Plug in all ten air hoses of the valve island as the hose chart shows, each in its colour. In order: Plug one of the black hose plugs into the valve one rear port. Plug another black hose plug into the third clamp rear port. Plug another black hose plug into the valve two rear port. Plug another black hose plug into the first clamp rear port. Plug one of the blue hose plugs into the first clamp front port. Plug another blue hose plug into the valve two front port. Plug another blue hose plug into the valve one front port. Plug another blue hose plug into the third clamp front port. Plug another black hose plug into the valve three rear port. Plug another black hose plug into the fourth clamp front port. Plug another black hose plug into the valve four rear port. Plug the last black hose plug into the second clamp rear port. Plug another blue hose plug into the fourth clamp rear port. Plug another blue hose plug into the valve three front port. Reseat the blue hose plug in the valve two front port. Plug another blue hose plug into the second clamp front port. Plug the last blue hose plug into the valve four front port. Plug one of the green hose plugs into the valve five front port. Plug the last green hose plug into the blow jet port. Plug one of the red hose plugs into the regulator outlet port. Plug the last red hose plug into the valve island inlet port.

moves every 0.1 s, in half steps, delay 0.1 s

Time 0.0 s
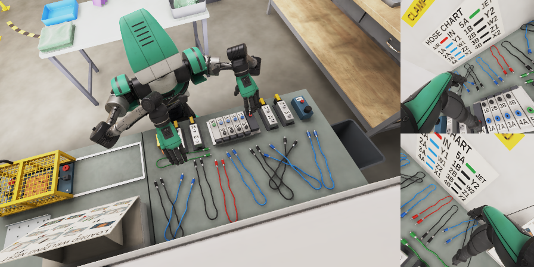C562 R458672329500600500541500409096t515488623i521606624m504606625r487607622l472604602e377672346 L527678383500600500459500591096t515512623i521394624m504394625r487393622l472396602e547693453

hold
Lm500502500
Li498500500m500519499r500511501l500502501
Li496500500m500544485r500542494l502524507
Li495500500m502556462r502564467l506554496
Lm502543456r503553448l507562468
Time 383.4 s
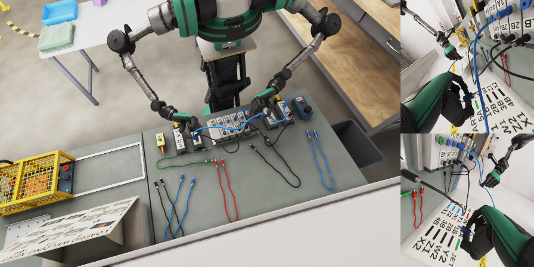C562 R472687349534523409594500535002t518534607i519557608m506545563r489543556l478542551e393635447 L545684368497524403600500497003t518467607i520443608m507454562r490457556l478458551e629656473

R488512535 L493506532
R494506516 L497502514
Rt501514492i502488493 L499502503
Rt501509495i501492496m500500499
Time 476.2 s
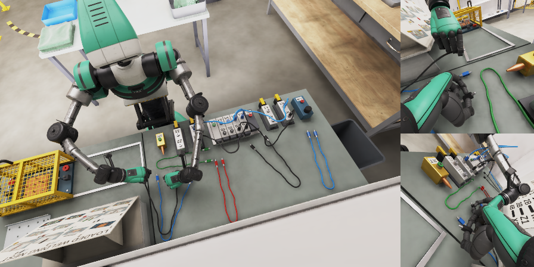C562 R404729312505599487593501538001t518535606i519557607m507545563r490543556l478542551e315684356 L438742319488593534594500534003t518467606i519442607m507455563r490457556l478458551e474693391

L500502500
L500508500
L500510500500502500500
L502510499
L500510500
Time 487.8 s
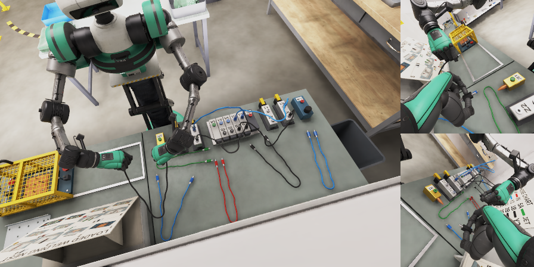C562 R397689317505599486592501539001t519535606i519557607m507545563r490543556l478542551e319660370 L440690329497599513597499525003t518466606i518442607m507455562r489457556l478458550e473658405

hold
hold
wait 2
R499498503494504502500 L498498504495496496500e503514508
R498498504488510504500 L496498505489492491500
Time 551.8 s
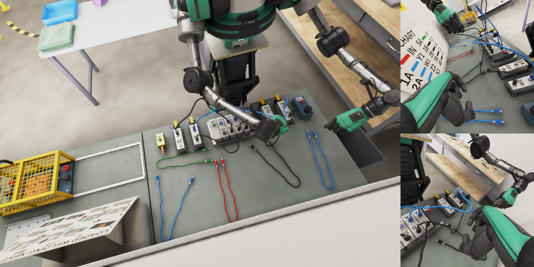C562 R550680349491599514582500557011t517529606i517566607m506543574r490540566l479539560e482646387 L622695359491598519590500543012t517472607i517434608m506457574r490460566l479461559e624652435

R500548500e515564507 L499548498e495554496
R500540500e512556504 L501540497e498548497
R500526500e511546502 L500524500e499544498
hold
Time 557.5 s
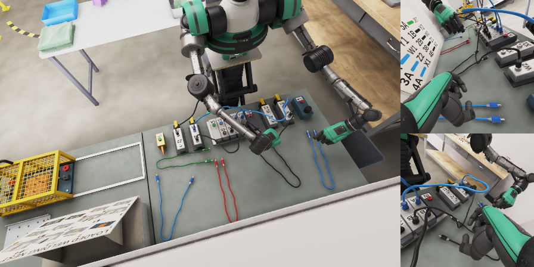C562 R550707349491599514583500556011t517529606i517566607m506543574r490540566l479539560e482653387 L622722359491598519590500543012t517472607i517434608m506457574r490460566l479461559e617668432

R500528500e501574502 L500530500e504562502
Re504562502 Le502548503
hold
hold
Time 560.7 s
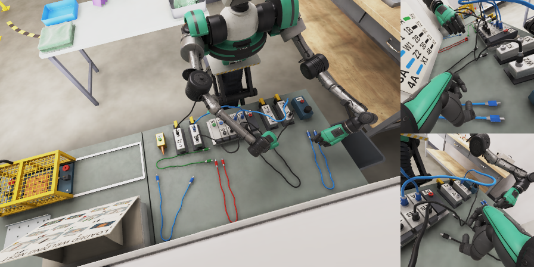C562 R549714350489598515582500557011t517529606i517566607m506543574r490540566l479539560e480646383 L622727359491598519590500543012t517472607i517434608m506457574r490460566l479461559e617679433

R479552519508494504500
R482562520509492506500
R487564516507492507500
R493564515506494505500
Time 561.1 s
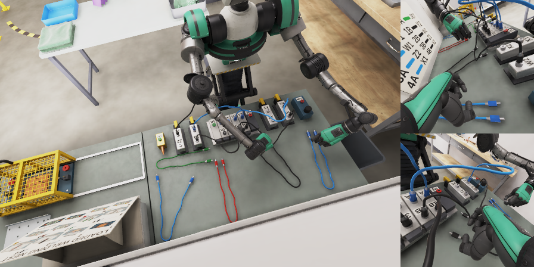C562 R545725353485597520579500561011t517529606i517566607m506543574r490540566l479539560e482654384 L622727359491598519590500543012t517472607i517434608m506457574r490460566l479461559e617679432

R497564514504496502500
R501558512501498502500
R503550508
R505536507
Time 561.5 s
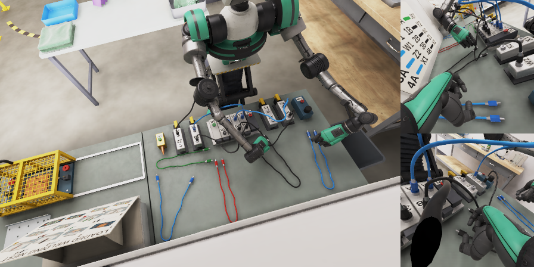C562 R545737355483596521578500562011t517529606i517566607m506543574r490540566l479539560e488661387 L622727359491598519590500543012t517472607i517434608m506457574r490460566l478461559e617679433

R503524505
R501510502
R501504502
hold
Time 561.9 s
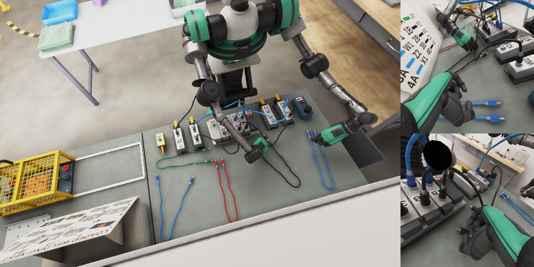C562 R545741356483596521578500563011t517529606i517566607m506543574r490540566l479539560e489663388 L622727359491598519590500543012t517472607i517434608m506457574r490460566l478461559e617679432

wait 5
R502502499
R502506499500502500500
R500510500
R498512501502504499500
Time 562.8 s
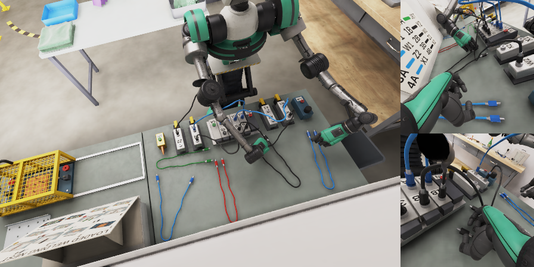C562 R545741356483596521579500562011t517529606i517566607m506543574r490540566l479539560e490664388 L622727359491598519590500543012t517472607i517434608m506457574r490460566l478461559e617679432

R500512500e504510502
R500512500
R500512500
R500510500
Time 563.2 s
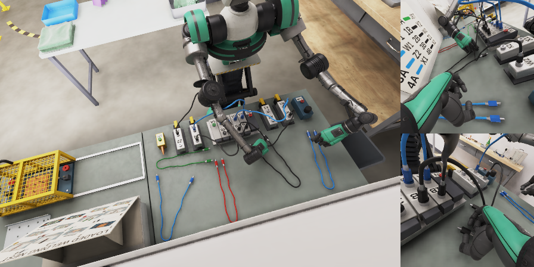C562 R545744356484596522579499561011t517529606i517566607m506543574r490540566l479539560e492666389 L622727359491598519590500543012t517472607i517434608m506457574r490460566l478461559e617680433

R500508500
hold
hold
hold
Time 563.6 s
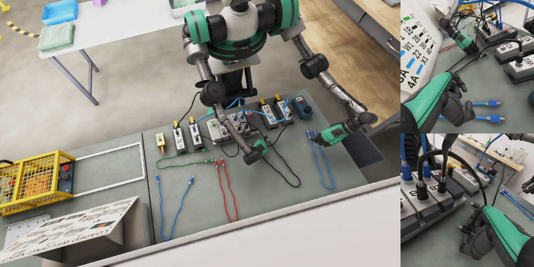C562 R545745356484596522579499561011t517529606i517566607m506543574r490540566l479539560e493667390 L622727359491598519590500543012t517472607i517434608m506457574r490460566l479461559e617679433

hold
R497500499t500505500i500495500
R496500498
R496500498
Ri500495500
hold
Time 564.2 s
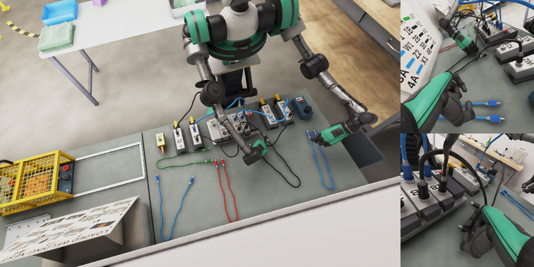C562 R545745356484596522579499561004t517533606i518562608m506543574r490540566l479539560e493667390 L622727359491598519590500543012t517472607i517434608m506457574r490460566l478461559e617679433

Rt500499499i500498499
Rt501506496i501493495m500500497r500500498l500501498
Rt502513493i503488492r500500497l500500497
Rm500500497l501500497
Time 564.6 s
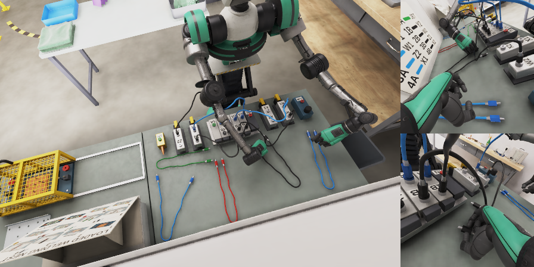C562 R545745356484596522579499561003t518533605i518559607m507543573r490540565l479539559e493667390 L622727359491598519590500543012t517472607i517434608m506457574r490460566l478461559e617679433

Rt501515493i502486493m500500497r500500497l501500497
Rt501513494i501487494m500500497r500500497
Rt501509496i499491496m500500497l500500498
Rt502510494i495491495m500500497r500500497l500500498
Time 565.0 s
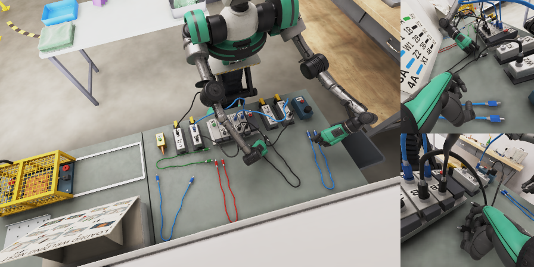C562 R545745355484596522579499561001t516534606i526557607m507543569r490540561l479539555e493667390 L622727359491598519590500543012t517472607i517434608m506457574r490460566l479461559e617679433

Rt504512493i495490495m500500497l500500498
Rt503511494i499490495m500500497r500501497l500501498
Rm500500497l500501498
Rt502512493i502488493r500501498
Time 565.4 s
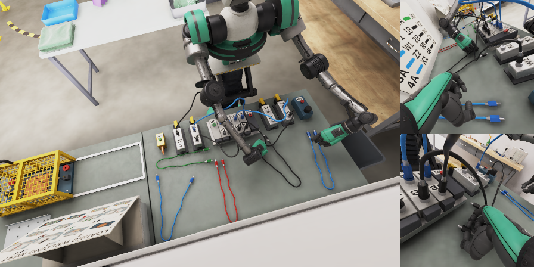C562 R545745355484596522579499561001t518534606i519558608m507543565r490541558l479540553e493667390 L622727359491598519590500543012t517472607i517434608m506457574r490460566l478461559e617679433

Rt502514492i502487492m500501498r500501498l500501499
Rt502515491i502485491
Ri499485490m500501499r500501499l500501499
Rr500502499
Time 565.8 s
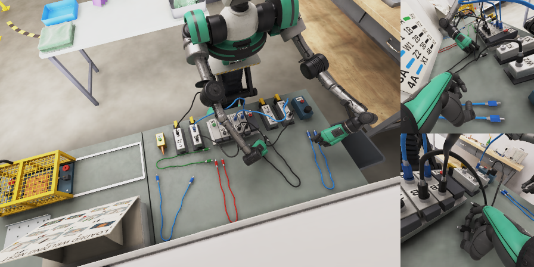C562 R545745356484596522579499561002t517534606i521558608m507544563r490542556l478541551e493667390 L622727359491598519590500543012t517472607i517434608m506457574r490460566l478461559e617679433

hold
hold
R500486500 L489498495
R499470498 L480498492
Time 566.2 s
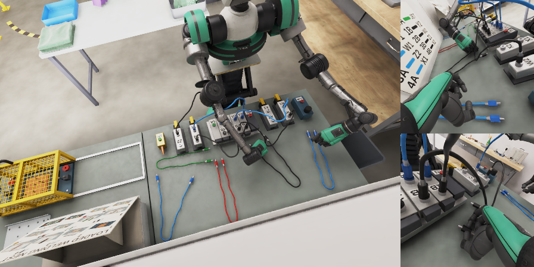C562 R545745356484596522579499561002t518535605i519558607m507545563r490543556l478541551e492667389 L622727359491598519590500543012t517472607i517434608m506457574r490460566l479461559e617680432

R499450498 L465498488
R497440499 L455498485
R497432495 L451496483
R494432487 L454496483
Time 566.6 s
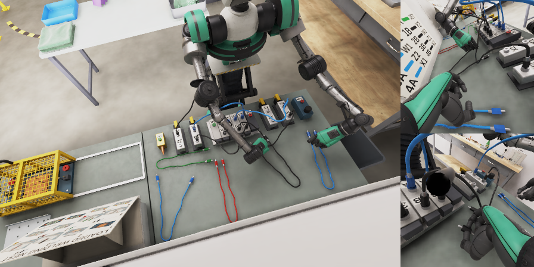C562 R545735355484596522579500561002t518535605i518558608m507545563r490543556l478541551e484660385 L615727357491598519590500543012t517472607i517434608m506457574r490460566l478461559e614681431

R491434484e486462490 L454496483
R490438485 L454498483
R491442487 L457496484
R490452490 L465496488
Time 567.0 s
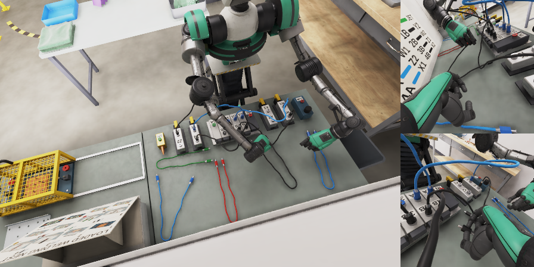C562 R543722352484596522579500561002t518535605i518558608m507545563r490543556l478541551e481653384 L606726353491598519590500543012t517472607i517434608m506457574r490460566l478461559e610682430

R493464490 L474498491e499500498
R495476493 L484500494
R498488497 L493500497
R499494498
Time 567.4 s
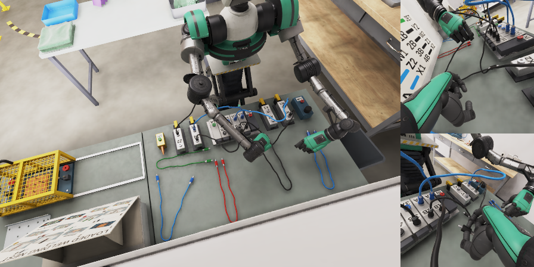C562 R542716350484596522579499561002t518535605i518558608m507545563r490543556l478541551e481651383 L601726351491598519590500543012t517472607i517434608m506457574r490460566l478461559e609682429

hold
hold
hold
hold
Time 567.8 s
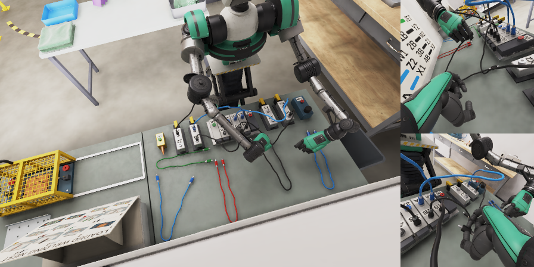C562 R542716350484596522579499561002t518535605i518558608m507545563r490543556l478541551e481651383 L601726351491598519590500543012t517472607i517434608m506457574r490460566l478461559e609682429

L483500497501502502500e501496497
L467500494504502502500
L445500494507504503500e495488489
L432500496509506503500
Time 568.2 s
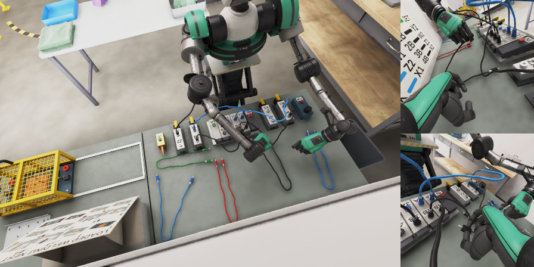C562 R542716350484596522579499561002t518535605i518558608m507545563r490543556l478541551e481651383 L595726350490597522591500541012t517472607i517434608m506457574r490460566l479461559e608681428

L426504503511506505500
L426506510511506505500
L430508519511504505500
L433510527508504504500e495522513
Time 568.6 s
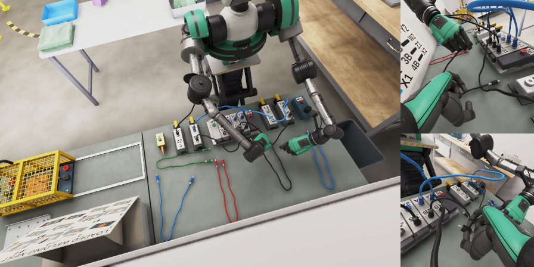C562 R541716350484596522579499561002t518535605i518558608m507545563r490543556l478541551e481651383 L580727352488595529593500538012t517472607i517434608m506457574r490460566l478461559e603681426

L440516537505502504500e515530529
Rt502515493 L446522545
L453530552501500502500
L463534552
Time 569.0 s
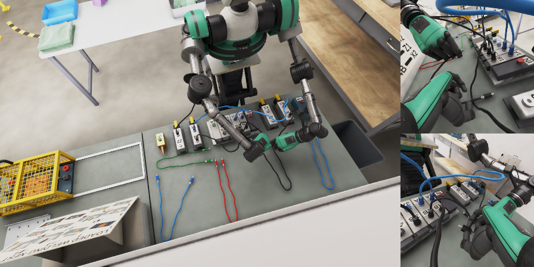C562 R542716350484596522579499561002t518535606i518558608m507545563r490543556l478541551e481651383 L569731360488594531593500537012t517472607i517434608m506457574r490460566l479461559e605689433

L474536547
L481534540
L488528528
L494520519
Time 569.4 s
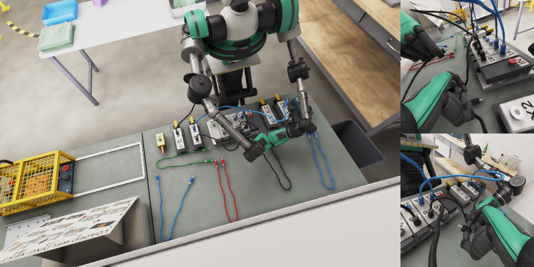C562 R542716350484596522579499561002t518535606i518558608m507545563r490543556l478541551e481651383 L565738368487594531593500537012t517472607i517434608m506457574r490460566l479461559e606696441

L497510509i500501500
Lt501499499
hold
L500500500
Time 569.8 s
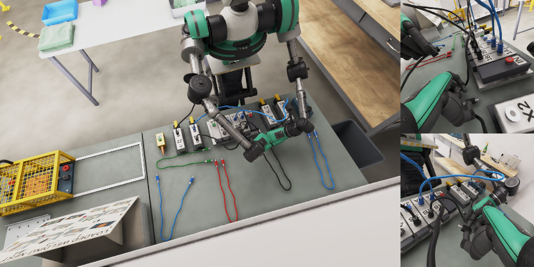C562 R542716350484596522579499561002t518535606i518558608m507545563r490543556l478541551e481651383 L564739369487594532593500537011t518472606i518434608m506457574r490460566l478461559e606697442

hold
hold
hold
L501502502500502500500
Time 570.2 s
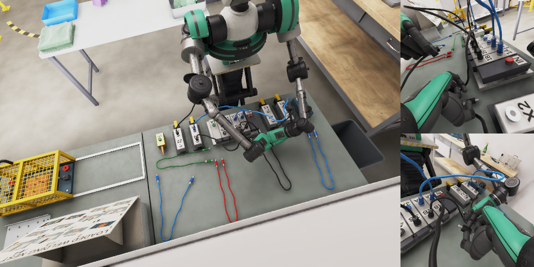C562 R542716350484596522579499561002t518535606i518558608m507545563r490543556l478541551e481651383 L564739369487594532593500537011t518471606i518434608m506457574r490460566l479461559e606697442

L501506502500506500500
L502510503500508500500
L504512502500510500500t500500501
L504512502500510500500t499500501
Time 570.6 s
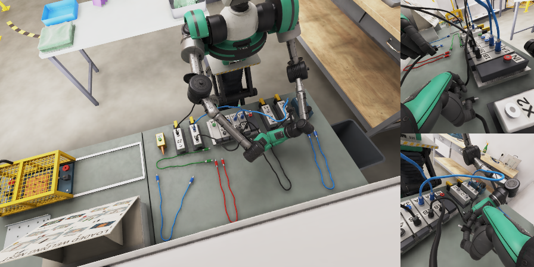C562 R542716350484596522579499561002t518535606i518558608m507545563r490543556l478541551e481651383 L565741370489594532595500532011t518472606i518434608m506457574r490460566l478461559e605696441

L504512502500510500500
L502512503500508500500
L501512502
L500512500500502500500
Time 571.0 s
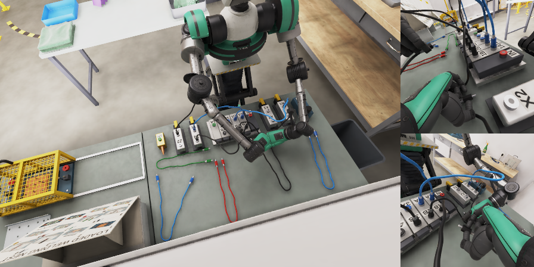C562 R542716350484596522579499561002t518535606i518558608m507545563r490543556l478541551e481651383 L565743370490594533596500527012t517472607i518434608m506457574r490460566l478461559e604695440

L500512500
L500512500t499500499
hold
hold
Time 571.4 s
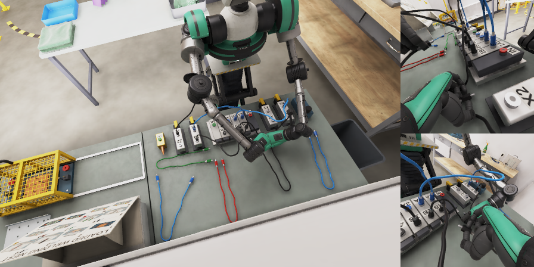C562 R541716350484596522579499561002t518535606i518558608m507545563r490543556l478541551e481651383 L565745370491594533596501526012t517472606i518434608m506457574r490460566l478461559e604695439

Li499501501
hold
hold
Lt500499500
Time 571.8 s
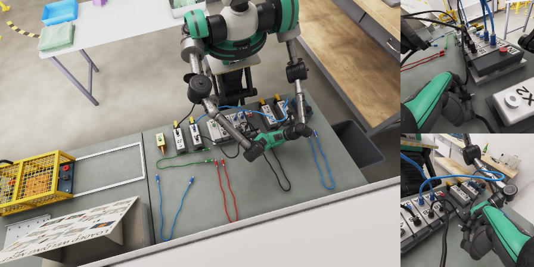C562 R542716350484596522579499561002t518535606i518558608m507545563r490543556l478541551e481651383 L565745370491594533596501526012t517472606i517434609m506457574r490460566l478461559e604695439

Li500501499
hold
Li500502499
L502502499t500495500i501506500
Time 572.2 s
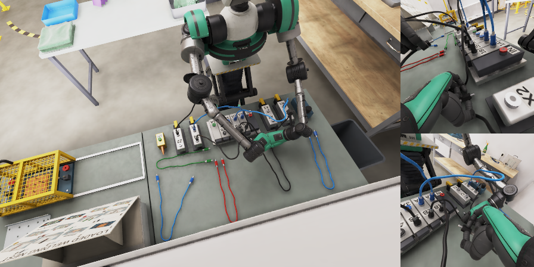C562 R542716350484596522579499561002t518535606i518558608m507545563r490543556l478541551e481651383 L565745370491594533596501526012t518472606i517434608m506457574r490460566l479461559e604695439

L503502498i501505500
Li501505500
Li500506500
hold
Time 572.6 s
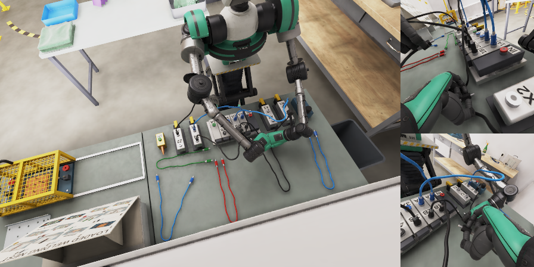C562 R541716350484596522579499561002t518535606i518558608m507545563r490543556l478541551e481651383 L565745370491594533596501526005t518468607i518439609m506457574r490460566l479461559e604695439

Lt499498500i500506500
Lt499499500i500502499
Lt500494497i501508495m500500499r500500499l500499499
Lt501487493i503514491m500500497r500500497l501499498
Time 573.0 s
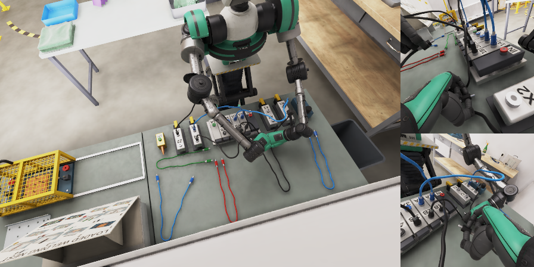C562 R541716350484596522579499561002t518535606i518558608m507545563r490543556l478541551e481651383 L565745370491594533596501526004t518468607i518442608m506457574r490460566l478461559e604695439

Lt502482490i504517489l501499497
Lm500500497r500500497
Lm500500497r500500497l500500498
Lm500500497l500500498
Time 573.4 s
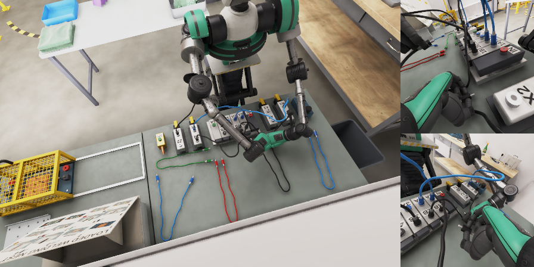C562 R541716350484596522579499561002t518535606i518558608m507545563r490543556l478541551e481651383 L565745370491594533596501526002t519467607i518443608m506457570r490460562l479460556e604695439

Lm500500497r500500497l500500498
Li504517490m500500497l500499498
Lm500500497r500499497l500499498
hold
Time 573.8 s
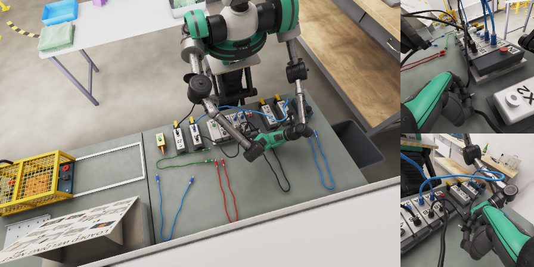C562 R541716350484596522579499561002t518535606i518558608m507545563r490543556l478541551e481651383 L565745370491594533596501526002t519467607i518443608m506457566r490460559l478459553e604695439

Lt501482490m500500497r500499498l500499498
hold
hold
Li504517489m500498499r500499499
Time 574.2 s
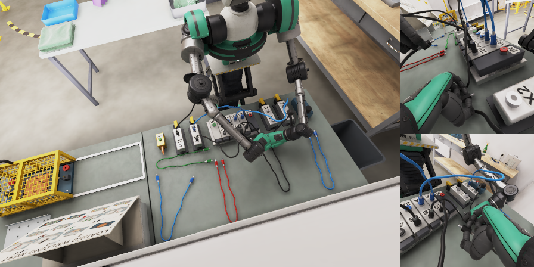C562 R541716350484596522579499561002t518535606i518558608m507545563r490543556l478541551e481651383 L565745370491594533596501526002t519467607i518443608m506457563r490459557l478458552e604695439

hold
R500498500 L500498500
R499494496 L502484499r499499499l500500499
R499486491 L504468495
R501480487 L509452482
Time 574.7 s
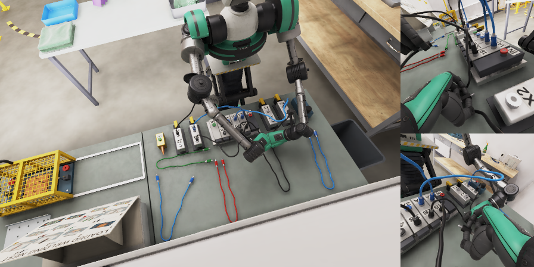C562 R541715349484596522579499561002t518535606i518558608m507545563r490543556l478541551e481651383 L566742369491594533596500526003t519467607i518443608m506455563r490458556l478458551e604694439

R501474484 L513444466e508466465
R501472484 L516444453500498500500e511448453
R499472484 L524450447502494499500
R498472487 L536456446500490500500
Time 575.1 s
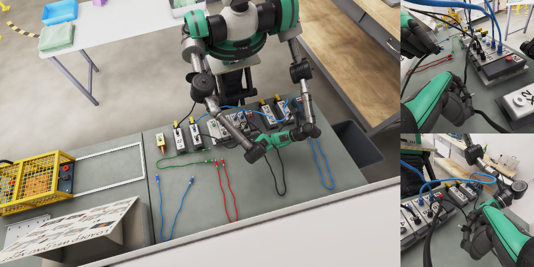C562 R542709346484596522579499561002t518535606i518558608m507545563r490543556l478541551e485649383 L569732361490594533596500528003t519467607i518443608m506455563r490457556l478458551e606686431

R498472487 L546460451500486500500
R500470490501502502500t502514493i504484489 L555462460499484498500
R500470493501504502500 L560464471499488498500
R499470491501504502500 L567468480499492498500
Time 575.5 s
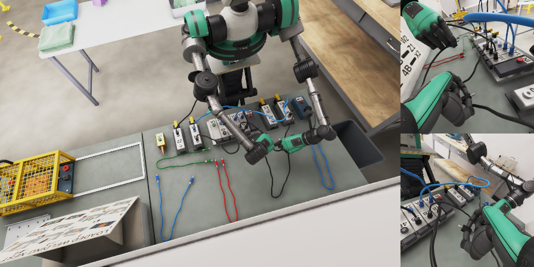C562 R541704344484596523580499560002t518534606i518558608m507545563r490543556l478541551e487647384 L579724352487594532593500537003t519467607i518443608m506455563r490457556l478458551e607677425

R497468492501504502500 L571470490
R499468491501504502500 L572472499
R498468494501506502500 L571472504
R498470494501506502500 L568466506
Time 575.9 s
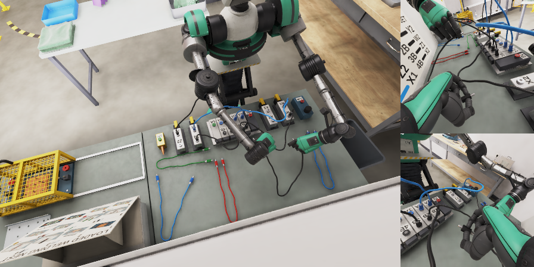C562 R541697342483596524582500557002t518534606i518558608m507545563r490543556l478541551e489645384 L594718351487594532592500538003t519467607i518443608m506455563r490457556l478458551e611671424

R498470494500506500500 L561456507
R499468496500504500500 L550446509
R498466494501504502500 L543438509
R498468497501504502500 L536432509
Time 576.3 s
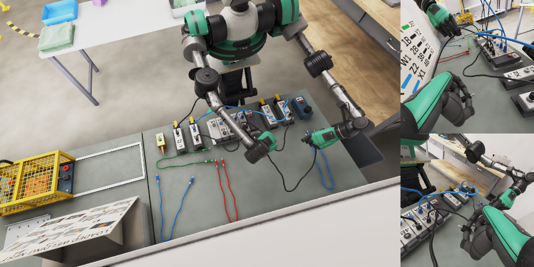C562 R541691341484595525584500554002t518534606i518558608m507545563r490543556l478541551e489642384 L605708353487594532592500538003t519467607i518443608m506455563r490457556l478458551e616666424

R499470498501506502500 L529430507
R498472497 L522438507
R499476498500504500500 L513446505
R500482500 L508460504
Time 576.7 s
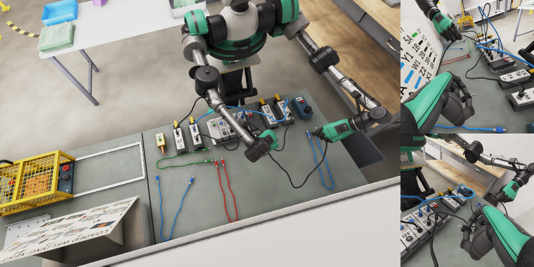C562 R541686340484595526586500552002t518534606i518558608m507545563r490543556l478541551e489640384 L609696354488594532592499538003t519467607i518443608m506455563r490457556l478458551e618662424

R499488498 L504472502
R500494500 L501486502
hold
hold
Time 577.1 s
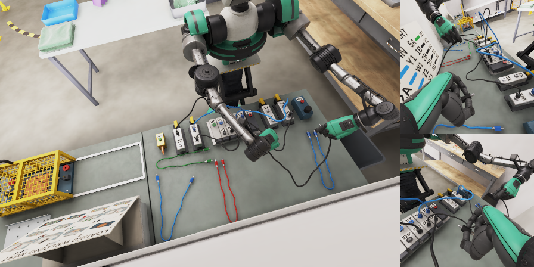C562 R541684340484595526586500551002t518534606i518558608m507545563r490543556l478541551e489639384 L610692355487594532592499538003t519467607i518443608m506455563r490457556l478458551e619660424

hold
hold
hold
hold
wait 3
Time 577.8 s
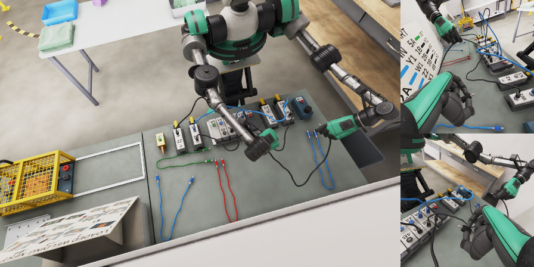C562 R540684340484595526586500551002t518534606i518558608m507545563r490543556l478541551e489639384 L610692355488594532592499538003t519467607i518443608m506455563r490457556l478458551e619660424

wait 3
R500484500493504500500e475478495 L501492502497498495500
R501468497487506502500 L504484502491494487500e525516522
R502446499477508502500e437444497 L505476504484490480500
R501446502471508503500 L503476508481486477500
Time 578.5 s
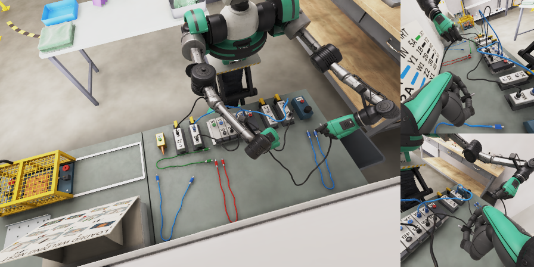C562 R541680340484596521587504549002t518534606i518558608m507545563r490543556l478541551e482634383 L611690354492596528591496541003t519467607i518443608m506455563r490457556l478458551e623663427

R503432501467510501500 L503466505478486476500
R502444503468510503500 L502472506480486475500
R501448502468508500500 L503472505479486473500
R501452502469508497500 L502472503479484473500
